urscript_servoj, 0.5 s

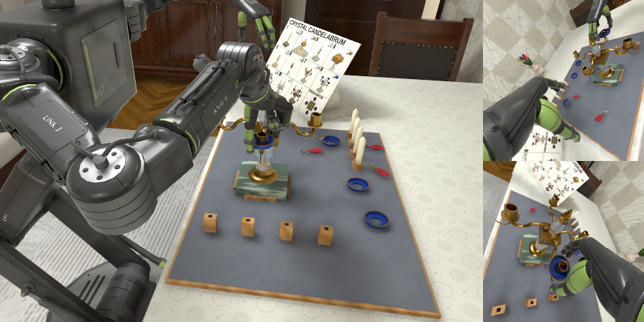R joints 78 39 -69 111 81 -69 8, 447 -42 217, 0 0 -100, 46 89 0, 71, tips 15 4 124, 23 90 125, 6 89 125, -10 40 65, -21 39 59. L joints 88 99 -70 117 116 -62 -23, 379 364 298, 13 -11 -98, -76 63 -18, 96, tips 15 12 123, 24 -106 124, 6 -106 126, -10 -40 66, -22 -39 60. Torso joints 393. Base. Camera 503 -746 616, -12 83 -54, 99 15 1
servoj([1.3603, 0.6720, -1.2019, 1.9372, 1.4113, -1.2038, 0.1408]) # right
rq_move(67) # right
set_thumb([0.015, 0.004, 0.124]) # right
set_index([0.023, 0.090, 0.125]) # right
set_middle([0.006, 0.089, 0.125]) # right
set_ring([-0.010, 0.040, 0.065]) # right
set_little([-0.021, 0.039, 0.059]) # right
servoj([1.5413, 1.7230, -1.2204, 2.0360, 2.0193, -1.0847, -0.3928]) # left
rq_move(0) # left
set_thumb([0.015, 0.012, 0.123]) # left
set_index([0.024, -0.106, 0.124]) # left
set_middle([0.006, -0.106, 0.126]) # left
set_ring([-0.010, -0.040, 0.066]) # left
set_little([-0.022, -0.039, 0.060]) # left
set_torso([0.393])
set_base([0.000, 0.000, 0.0000])

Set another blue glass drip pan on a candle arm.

servoj([1.4296, 0.6622, -1.1617, 1.9054, 1.4650, -1.2696, 0.1657]) # right
rq_move(68) # right
set_index([0.023, 0.089, 0.125]) # right
set_ring([-0.010, 0.040, 0.066]) # right
set_little([-0.021, 0.039, 0.058]) # right
set_middle([0.006, -0.106, 0.125]) # left
set_little([-0.021, -0.039, 0.060]) # left
set_base([0.000, 0.000, -0.0002])
